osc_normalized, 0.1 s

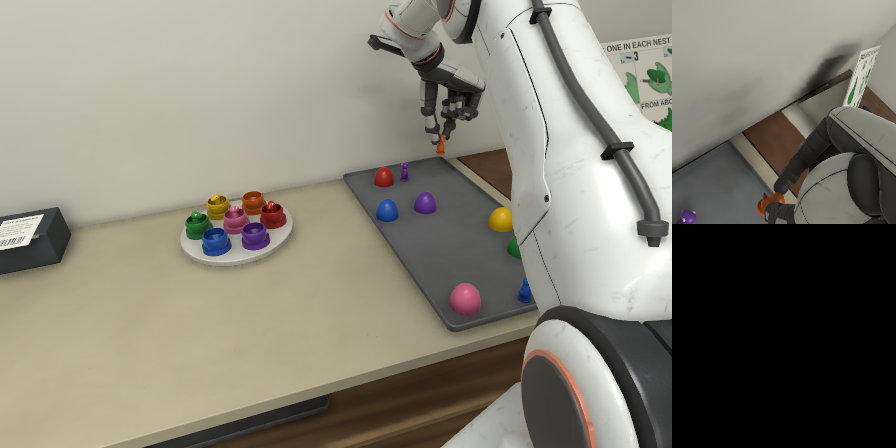R 679 -516 136, 0 -1 -100, -1 -100 1, 1, tips 21 50 176, 23 82 177, 9 62 95, -15 59 84, -31 58 76. Base. Camera 42 215 521, 70 -47 -55, -59 -81 -6

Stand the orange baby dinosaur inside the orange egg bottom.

[0.000, 0.000, 0.000, 0.000, 0.000, 0.000, 1.00, 0.000, 0.000, 0.000, 0.000, 0.000, 0.000, 0.000, 0.000, 0.000, 0.000, 0.000, 0.000, 0.000, 0.000, 0.000, 0.000, 0.000, 0.000]
